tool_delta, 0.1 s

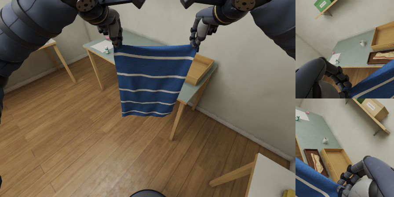R 161 199 417, 0 98 21, 0 -21 98, 0, tips 20 44 121, 23 59 125, 5 51 122, -10 43 56, -22 42 51. L -102 200 419, 0 98 21, 1 21 -98, 0, tips 13 -44 121, 23 -57 124, 6 -59 124, -10 -43 56, -22 -42 51. Base. Head 0 49. Camera 803, 0 75 66, 100 0 0

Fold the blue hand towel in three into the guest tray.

R499500500500500500500t498516493i498488495m500495497r500500500l501499501 L501500500500500500501t505483492i498508497m499510495r500500500l501501501 B500500548
